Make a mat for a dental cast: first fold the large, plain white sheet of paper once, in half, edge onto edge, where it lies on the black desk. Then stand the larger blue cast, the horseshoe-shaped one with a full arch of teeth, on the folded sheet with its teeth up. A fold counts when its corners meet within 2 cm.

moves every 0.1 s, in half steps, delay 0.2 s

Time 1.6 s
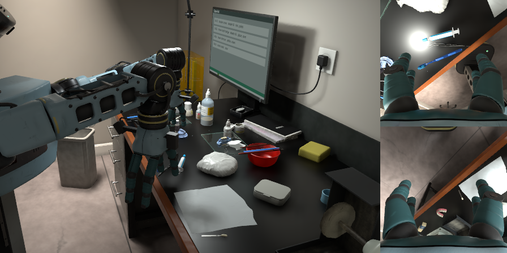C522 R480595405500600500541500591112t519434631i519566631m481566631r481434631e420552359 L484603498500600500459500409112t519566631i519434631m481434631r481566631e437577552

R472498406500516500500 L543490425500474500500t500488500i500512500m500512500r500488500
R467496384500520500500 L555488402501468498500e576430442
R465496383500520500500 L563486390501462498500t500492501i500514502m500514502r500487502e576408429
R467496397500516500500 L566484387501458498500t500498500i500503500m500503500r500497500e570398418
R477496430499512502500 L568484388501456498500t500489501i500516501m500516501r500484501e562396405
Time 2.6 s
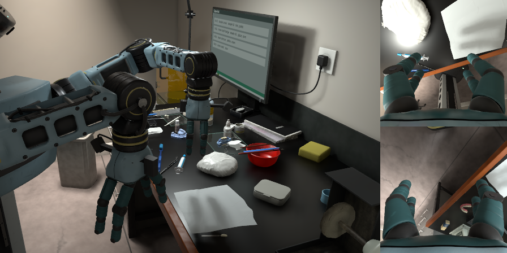C522 R473594379500600500554500584112t519434631i519566631m481566631r481434631e409553340 L505599464498600501501501400084t519551631i519451632m481451632r481550632e459551528

L558486395497464497500
L548490412497470497500
L531494441499480497500
hold
hold
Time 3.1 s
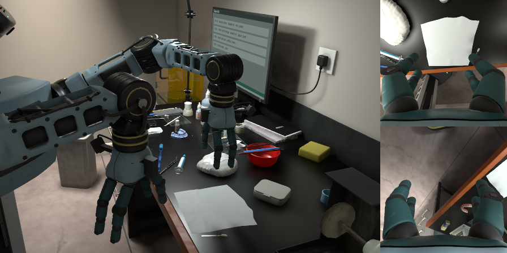C522 R473594379500600500554500584112t519434631i519566631m481566631r481434631e409553340 L518597444499600501526501403088t519552631i519448631m481448631r481552631e467545503

hold
L498498499
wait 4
R496498500 L497496501
hold
hold
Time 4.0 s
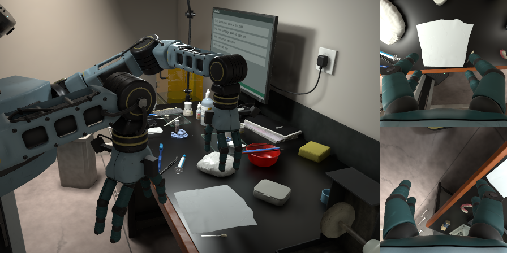C522 R473594379500600500554500584112t519434631i519566631m481566631r481434631e409553340 L519596442500600500528500404088t519552631i519448631m481448631r481552631e468545499

L496498500
hold
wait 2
L494528499t500488500i500512500m500512500r500489500
L490560498t500487500
L487590499t500488500i500512500m500512500r500489500
